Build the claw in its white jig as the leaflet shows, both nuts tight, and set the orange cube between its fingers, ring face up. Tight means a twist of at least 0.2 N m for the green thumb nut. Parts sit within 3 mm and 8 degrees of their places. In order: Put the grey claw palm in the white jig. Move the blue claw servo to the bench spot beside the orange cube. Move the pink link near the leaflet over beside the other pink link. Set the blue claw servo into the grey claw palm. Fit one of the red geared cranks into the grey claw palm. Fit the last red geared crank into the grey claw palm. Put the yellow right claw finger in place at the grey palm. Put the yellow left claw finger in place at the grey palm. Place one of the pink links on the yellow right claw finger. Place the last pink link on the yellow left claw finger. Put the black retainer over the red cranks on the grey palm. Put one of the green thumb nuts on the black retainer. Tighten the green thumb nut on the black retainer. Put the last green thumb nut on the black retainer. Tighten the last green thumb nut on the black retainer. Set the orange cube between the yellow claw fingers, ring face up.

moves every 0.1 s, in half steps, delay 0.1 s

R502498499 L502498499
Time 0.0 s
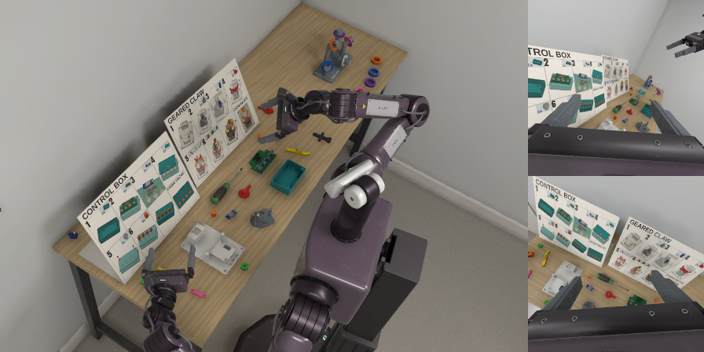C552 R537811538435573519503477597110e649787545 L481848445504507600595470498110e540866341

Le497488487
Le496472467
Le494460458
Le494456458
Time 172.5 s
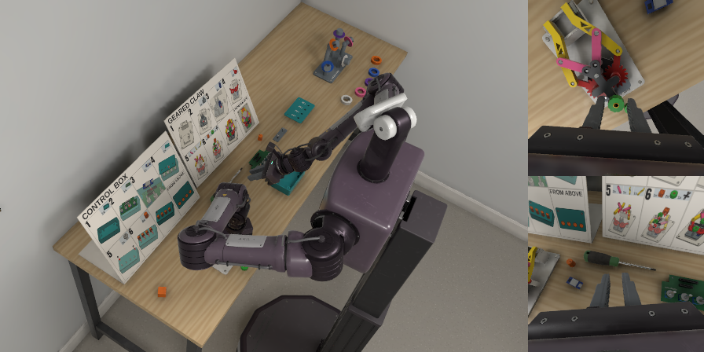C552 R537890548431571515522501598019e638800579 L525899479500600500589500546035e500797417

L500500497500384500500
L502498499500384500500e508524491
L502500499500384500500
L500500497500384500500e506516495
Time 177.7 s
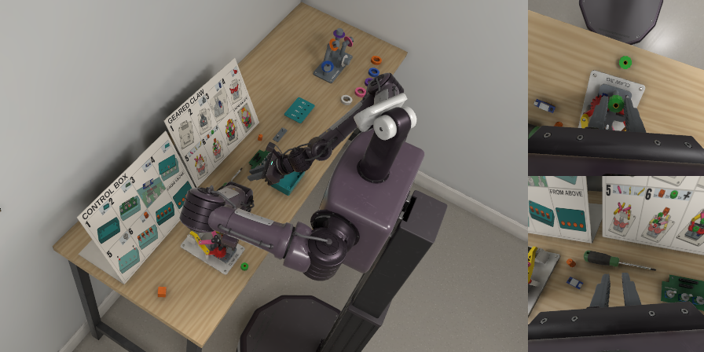C552 R537890548431571515522501598019e638800579 L525899479500600500469500405025e501776432

L502498499500406500500
L500498494500388500500
L500498497500386500500
L502498499500384500500
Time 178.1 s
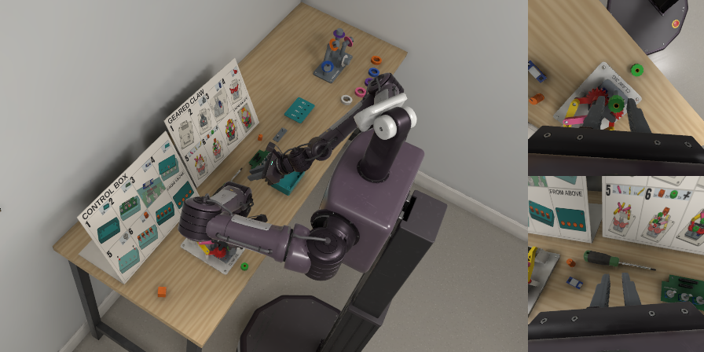C552 R537890548431571515522501598019e638800579 L525899479500600500538500407035e499784426

L502498499500384500500
L500500497500384500500
L500500497500384500500e503530482
L500498497500384500500
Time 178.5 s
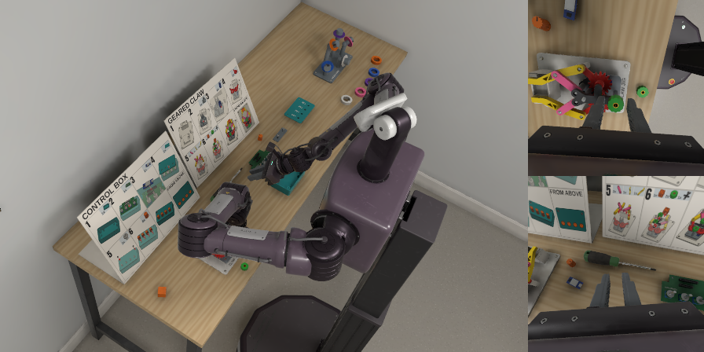C552 R537890548431571515522501598019e638800579 L525899479501600500592500460035e499790421

L502498499501384502500
L502500496500384500500
L502500499500384500500
L500498497500384500500
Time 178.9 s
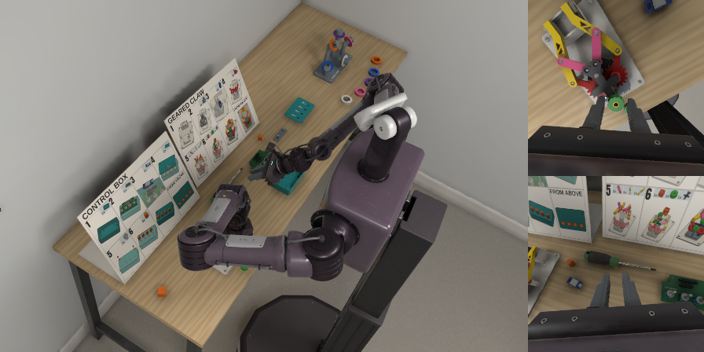C552 R537890548431571515522501598019e638800579 L525899479500600501589499546035e500797417

L500498497500384500500e507524489
L502500499500384500500
L502500499500384500500
L500500497500384500500e509522492
